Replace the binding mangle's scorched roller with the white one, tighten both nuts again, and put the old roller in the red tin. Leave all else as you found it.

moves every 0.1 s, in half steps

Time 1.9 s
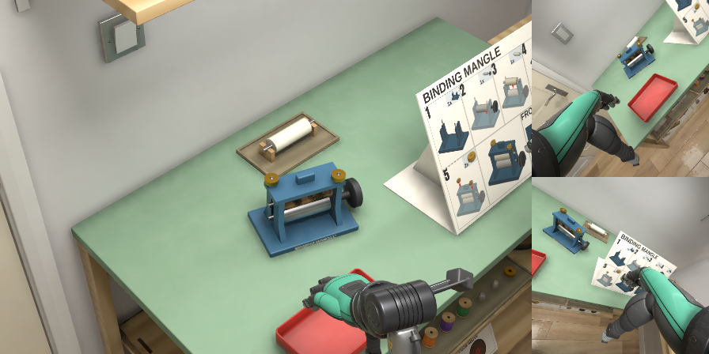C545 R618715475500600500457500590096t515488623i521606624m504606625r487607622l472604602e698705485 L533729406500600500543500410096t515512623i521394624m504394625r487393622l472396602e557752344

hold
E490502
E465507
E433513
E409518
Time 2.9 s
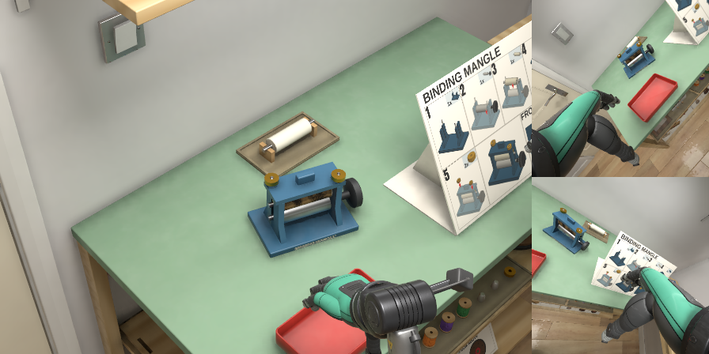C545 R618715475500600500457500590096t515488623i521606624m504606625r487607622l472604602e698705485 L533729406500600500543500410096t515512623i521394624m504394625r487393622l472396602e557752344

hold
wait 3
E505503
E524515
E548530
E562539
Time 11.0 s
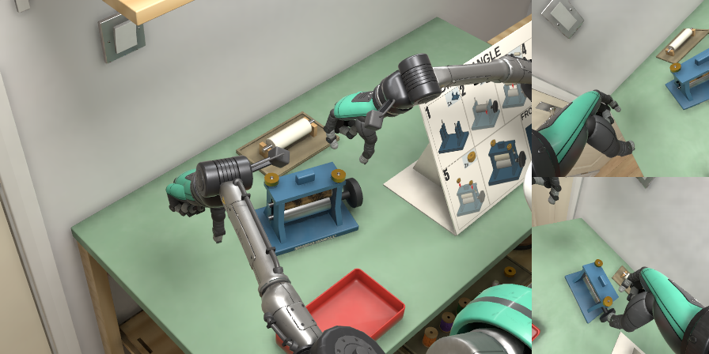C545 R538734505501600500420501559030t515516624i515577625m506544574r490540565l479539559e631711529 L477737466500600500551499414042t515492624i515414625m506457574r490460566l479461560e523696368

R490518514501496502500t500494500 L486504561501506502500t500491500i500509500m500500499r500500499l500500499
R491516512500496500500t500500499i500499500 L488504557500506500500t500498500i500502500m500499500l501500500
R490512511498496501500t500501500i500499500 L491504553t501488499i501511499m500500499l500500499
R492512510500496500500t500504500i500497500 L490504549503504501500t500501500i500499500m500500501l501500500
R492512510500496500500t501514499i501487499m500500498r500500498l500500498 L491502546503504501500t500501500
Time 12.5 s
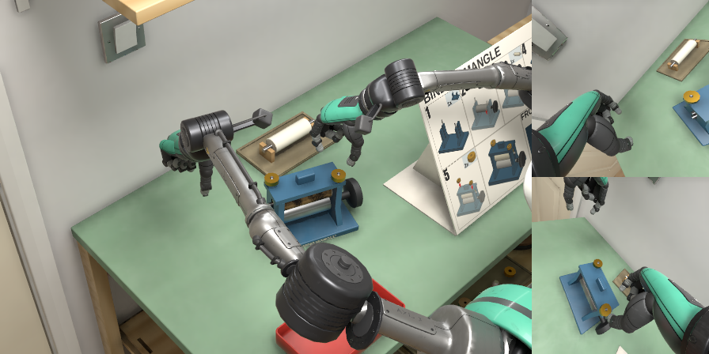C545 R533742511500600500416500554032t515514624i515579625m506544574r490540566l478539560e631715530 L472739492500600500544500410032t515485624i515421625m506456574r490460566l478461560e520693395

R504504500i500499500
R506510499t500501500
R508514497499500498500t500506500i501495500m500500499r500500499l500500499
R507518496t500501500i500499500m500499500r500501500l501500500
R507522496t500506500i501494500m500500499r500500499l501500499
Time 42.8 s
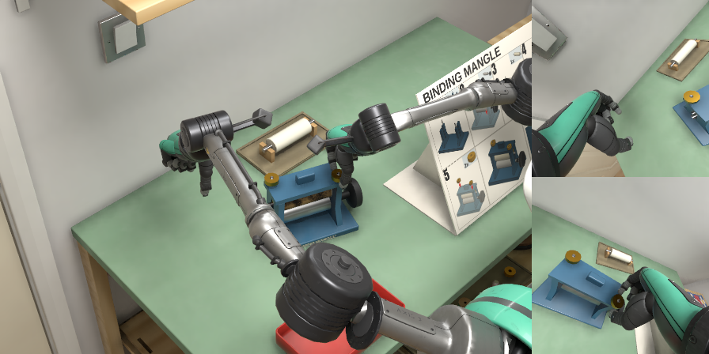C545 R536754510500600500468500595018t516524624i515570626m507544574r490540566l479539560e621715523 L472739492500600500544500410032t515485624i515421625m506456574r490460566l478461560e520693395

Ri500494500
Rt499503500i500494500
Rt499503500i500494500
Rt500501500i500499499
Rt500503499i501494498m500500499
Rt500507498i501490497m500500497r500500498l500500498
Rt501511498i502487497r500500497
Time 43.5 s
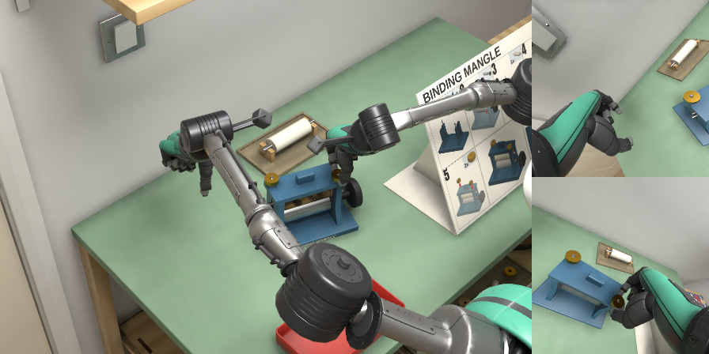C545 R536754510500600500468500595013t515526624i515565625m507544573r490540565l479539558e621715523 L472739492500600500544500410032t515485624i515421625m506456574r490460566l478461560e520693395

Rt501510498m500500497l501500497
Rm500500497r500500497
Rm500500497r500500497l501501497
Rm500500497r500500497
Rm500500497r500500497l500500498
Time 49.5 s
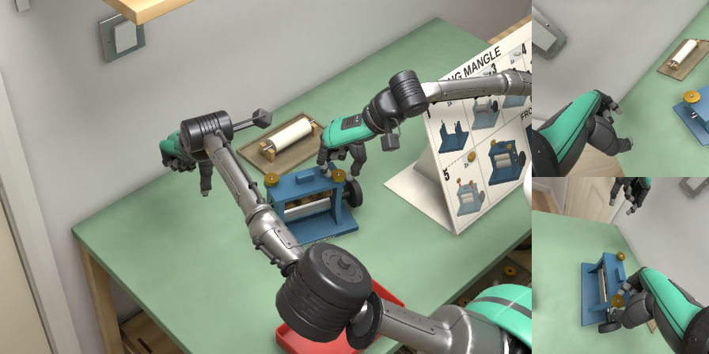C545 R536754510500600500402500520015t516526624i515567626m507545563r490543556l478542551e638721534 L472739492500600500544500410032t515485624i515421625m506456574r490460566l478461560e520693395

Rt500495500i500506500m500499502r500499502l500500501
R500498500t500497500m500499506r500497503l501499504
Ri500503500r500498506l501497504
Rt500499500m499500506r500500504l500499504
Rm499500506r500500503l500500503
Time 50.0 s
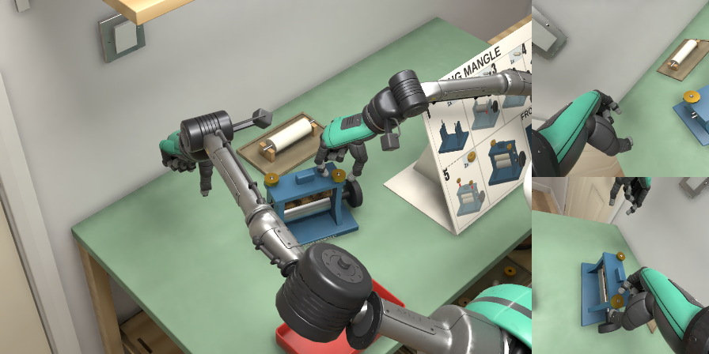C545 R536754510500600500402500520021t515522624i515572626m506544570r490541562l478540556e638721534 L472739492500600500544500410032t515485624i515421625m506456574r490460566l478461560e520693395

Rr500500502l500500503
Rr500500502
Rr500500502
Rm500500501r500500502l501500501
Rr500500502l501500501
hold
Rl500500501
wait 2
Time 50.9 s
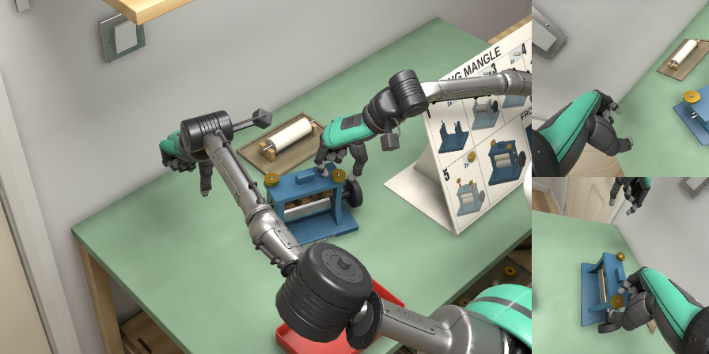C545 R536754510500600500402500520021t515522624i515572626m506543574r490541566l479539560e638721534 L472739492500600500544500410032t515485624i515421625m506456574r490460566l478461560e520693395

R500500500500506500500
R500500500500528500500
R502500499500550500500
R502498499502562499500
R499498498502564499500
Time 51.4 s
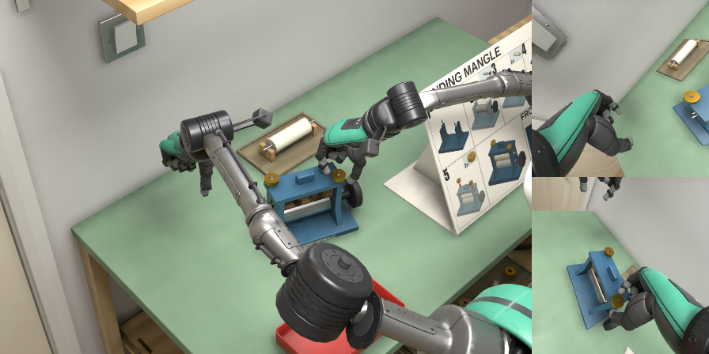C545 R536754510501600500416501554021t515522624i515572626m506543574r490541566l479539560e635718533 L472739492500600500544500410032t515485624i515421625m506456574r490460566l478461560e520693395

R500498500502564499500
R500500500502564499500
R500500500502564499500
R499500498500564500500
R499498498500558500500
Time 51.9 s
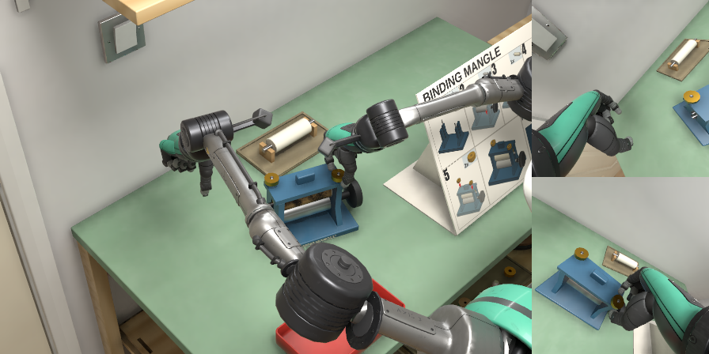C545 R535754510500600499459501591021t515522624i515572626m506543574r490541566l479539560e624714525 L472739492500600500544500410032t515485624i515421625m506456574r490460566l478461560e520693395

R502498499502534499500
R502500499502512499500
hold
hold
hold
R501498502
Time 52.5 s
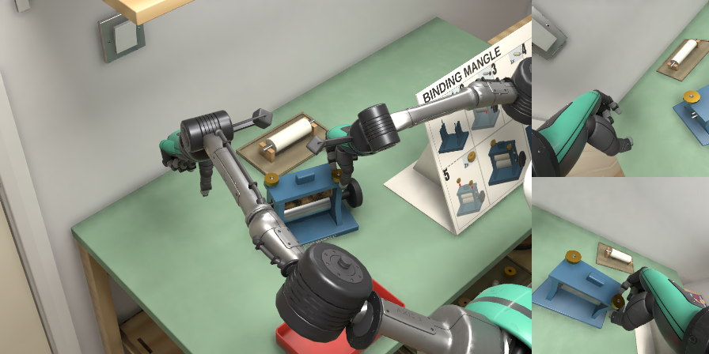C545 R536754510501600500469500595021t515522624i515572626m506543574r490541566l479539560e620714523 L472739492500600500544500410032t515485624i515421625m506456574r490460566l478461560e520693395

hold
hold
Ri500498500
Rt500504501i500494500
Rt500504500
Rt500505500i500494500
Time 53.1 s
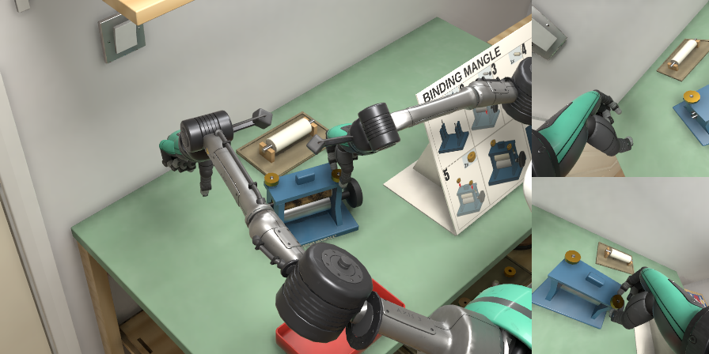C545 R536754510501600500468500595016t516524625i515568626m506543574r490541566l479539560e621714523 L472739492500600500544500410032t515485624i515421625m506456574r490460566l478461560e520693395

Rt499505500i500493500
Rt499500500i500496500
Rt500503499i500495498
Rt500508498i501491497m500500497r500500498l500500498
Rt501512497i502488496r500500497l501500497
Rm500500497
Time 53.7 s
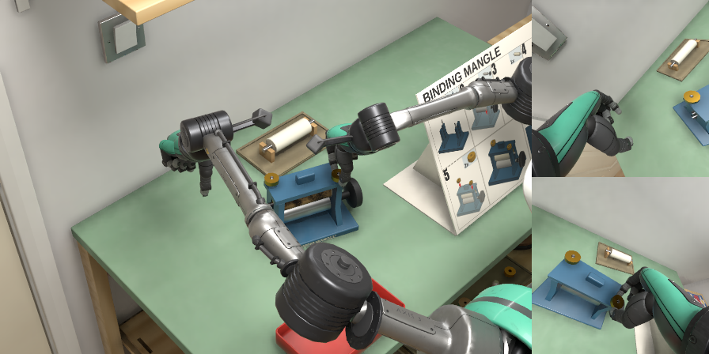C545 R536754510501600500468500595013t515526624i515564625m506544572r490541564l479539558e621714523 L472739492500600500544500410032t515485624i515421625m506456574r490460566l478461560e520693395

Rt501512497i501488496m500500497r500500497l501501497
Rm500500497r500500497
Rm500500497l500500498
Ri502488497m500500497r500501497l500500498
hold
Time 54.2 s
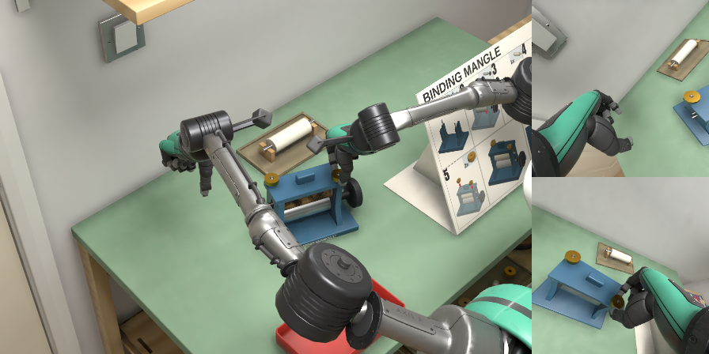C545 R536754510501600500468500595012t515527624i515564625m506544568r490541560l479540554e621714523 L472739492500600500544500410032t515485624i515421625m506456574r490460566l478461560e520693395

Rm500500497r500501497l500501498
hold
Rm500500497r500501498l500501498
hold
hold
hold
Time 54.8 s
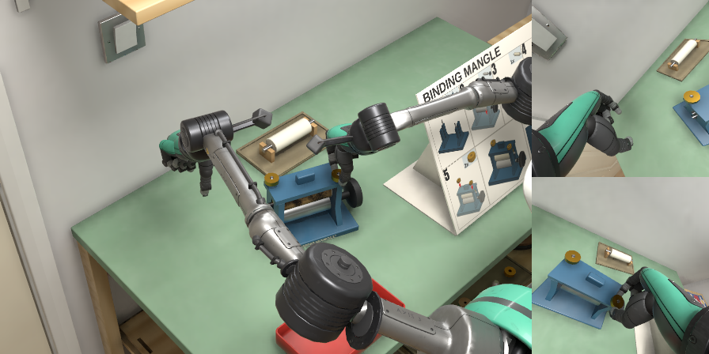C545 R536754510501600500468500595012t515527624i515564626m506544563r490542557l478541551e621714523 L472739492500600500544500410032t515485624i515421625m506456574r490460566l478461560e520693395

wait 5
R502498499500494500500
R502500499500472500500
R501500497500448500500
R502498499498438501500
R502498499498436501500
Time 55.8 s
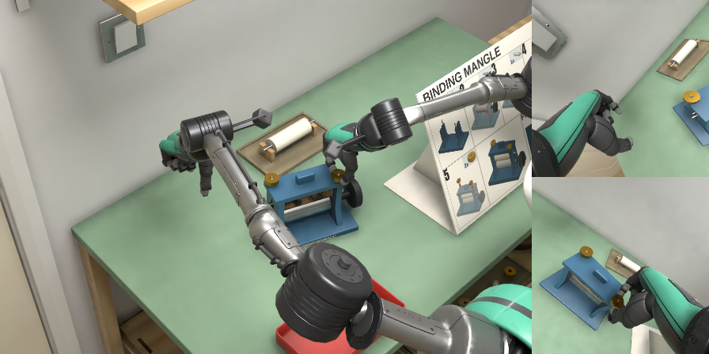C545 R536754510501600500441500581012t516528624i515564626m506544563r490542557l478541551e627715528 L472739492500600500544500410032t515485624i515421625m506456574r490460566l478461560e520693395

R500498500498436501500
R499498498500436500500
R501498497500436500500
R502500499498436501500
R502500499498442501500
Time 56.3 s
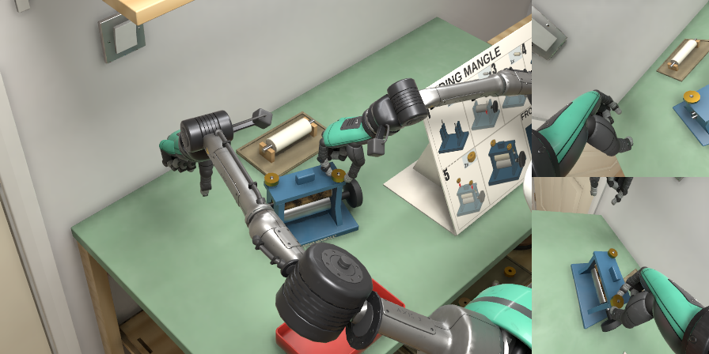C545 R535754510501600500406501535011t516528624i515564626m506544563r490542557l478541551e637719533 L472739492500600500544500410032t515485624i515421625m506456574r490460566l478461560e520693395

R502498499498466501500
R500498500498488501500t499510498i502487496m500501500r500501499
hold
hold
R502498499500500500500
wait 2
R500496500
hold
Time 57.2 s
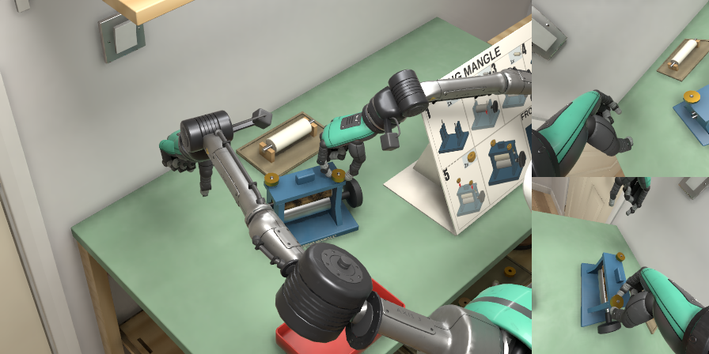C545 R535754510500600500402500520012t516527624i515564625m506545563r490543556l478541551e638720534 L472739492500600500544500410032t515485624i515421625m506456574r490460566l478461560e520693395

hold
R502496499t498511497
R502494499
hold
R500500500
hold
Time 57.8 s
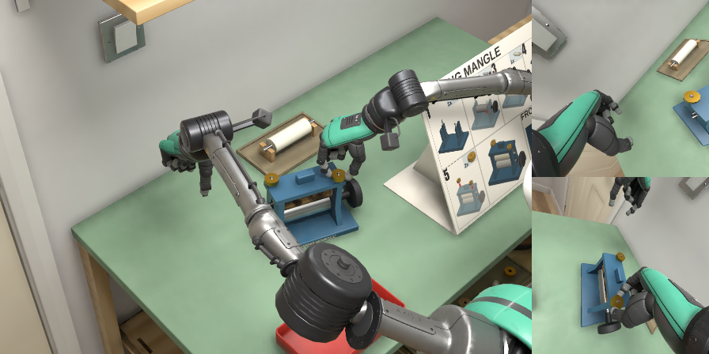C545 R535754510500600500402500520012t515527624i515563625m506545563r490543556l478541551e638720534 L472739492500600500544500410032t515485624i515421625m506456574r490460566l478461560e520693395

R502498499
hold
hold
hold
hold
hold
hold
Rt501511497
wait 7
Rt500506499i501493499
Rt500501500i500499500
Rt500499500i500501500
Rt500498500i500501500
R500500500t500498500i500501500
Rt500497500i500502500
Rt500496500i500506499m500500502r500499502l500499502
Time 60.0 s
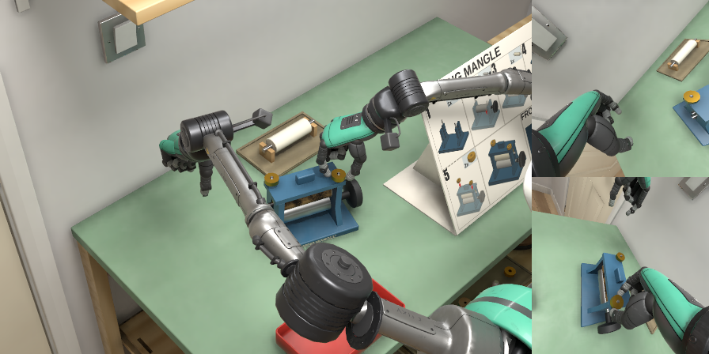C545 R535754510500600500402500520017t515524624i515567626m506545563r490543556l478541551e638720534 L472739492500600500544500410032t515485624i515421625m506456574r490460566l478461560e520693395

Rt500497500m500500504r500500504l500498505
Rt500499500i500504500m500500506r500499504l500499504
Rm500500506r500498506
Rm500500506l500500502
Rm500500502r499500503
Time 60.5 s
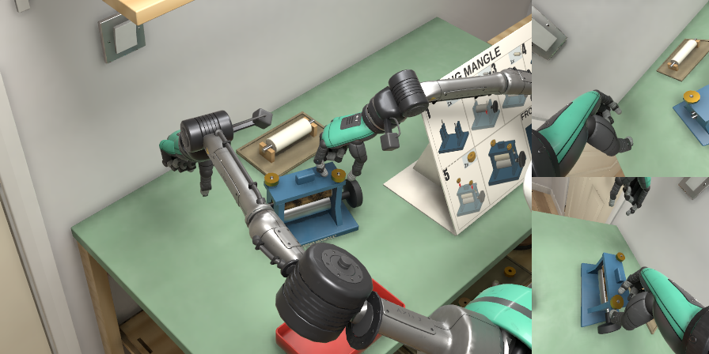C545 R535754510500600500402500520022t515522624i515573626m506544572r490541564l478540556e638720534 L472739492500600500544500410032t515485624i515421625m506456574r490460566l478461560e520693395

Rm500500502r500500502
Rr500500502l501500502
hold
Rm500500501
Rl500500501
Rm500499501l500499501
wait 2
R502500499500512500500m500500501
R502500499500536500500
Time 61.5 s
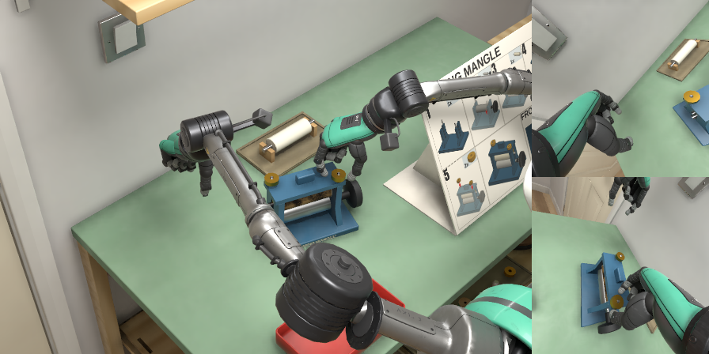C545 R535754510500600500403500523021t515522624i515572626m506543574r490541566l479539559e638720534 L472739492500600500544500410032t515485624i515421625m506456574r490460566l478461560e520693395

R502498499500554500500
R501498497502562499500
R499498498502564499500
R500498500502564499500
R500500500500564500500
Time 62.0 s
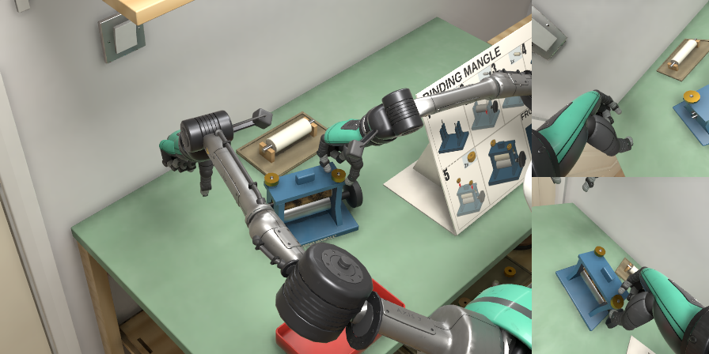C545 R536754510500600500428500570021t515522624i515572626m507543574r490541566l479539559e631716530 L472739492500600500544500410032t515485624i515421625m506456574r490460566l478461560e520693395

R500500500502564499500
R499498498502564499500
R499498498502552499500
R502500499500528500500
hold
